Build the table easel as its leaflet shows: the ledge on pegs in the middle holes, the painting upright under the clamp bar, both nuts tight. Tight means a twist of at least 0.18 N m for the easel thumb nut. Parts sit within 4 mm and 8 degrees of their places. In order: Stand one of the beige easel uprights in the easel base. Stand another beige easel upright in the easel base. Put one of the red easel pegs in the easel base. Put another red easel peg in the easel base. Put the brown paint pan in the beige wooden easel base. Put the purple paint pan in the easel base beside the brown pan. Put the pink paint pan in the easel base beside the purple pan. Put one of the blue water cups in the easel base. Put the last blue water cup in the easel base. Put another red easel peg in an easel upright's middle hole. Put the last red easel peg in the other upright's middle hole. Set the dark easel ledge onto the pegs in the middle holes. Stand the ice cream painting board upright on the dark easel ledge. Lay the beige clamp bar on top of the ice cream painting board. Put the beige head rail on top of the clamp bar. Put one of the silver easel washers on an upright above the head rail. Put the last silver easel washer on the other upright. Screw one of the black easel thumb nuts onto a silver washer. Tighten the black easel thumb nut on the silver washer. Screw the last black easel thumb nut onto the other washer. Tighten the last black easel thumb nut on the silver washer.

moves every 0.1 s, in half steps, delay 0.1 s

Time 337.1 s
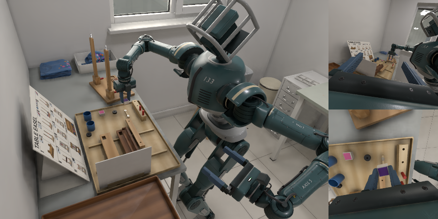C538 R457697522500600501582500557029e481641594 L548644376427487566567500574110e645637385

R544494564500494498500
R534498570
R522500578
R512500582
R502502582
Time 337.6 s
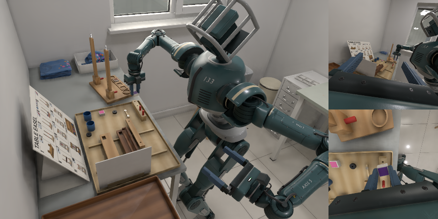C538 R467695542500600501579500561029e504635610 L548644376427487566567500574110e645637385

R492504580
R476504576
R464504572
R454506566
R450508564e504504502
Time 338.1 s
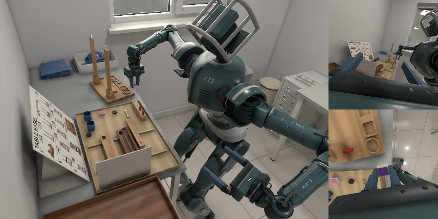C538 R463696560500600501579499561029e516631614 L548644376426487566567500574110e645637385

R448508562
R448510562
R448510560
R448508558
R446514556
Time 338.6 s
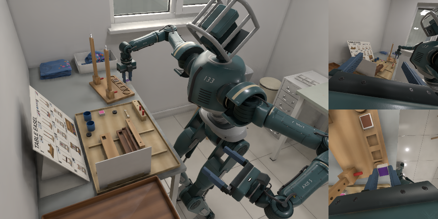C538 R448699578501600501579499561029e514632614 L548644376426487566567500574110e645636385

R446524552
R454534542
R466536530
R482532516
R496526504
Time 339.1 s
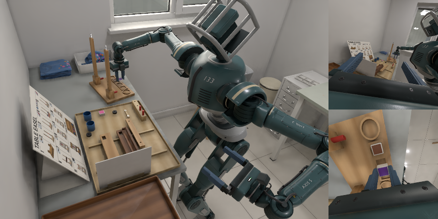C538 R437706589500600501579499561029e507634611 L548644376426487566567500574110e645636385

R502516500
hold
hold
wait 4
R498500500
R496502498
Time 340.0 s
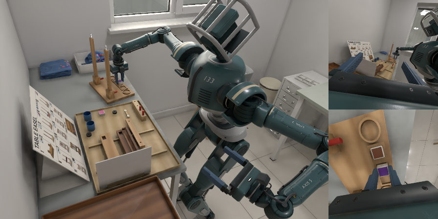C538 R437709589500600501579499561029e507634611 L548644376426487566567500574110e645636385

R496504498
R498504498
R500504500
R500504500
R500504500
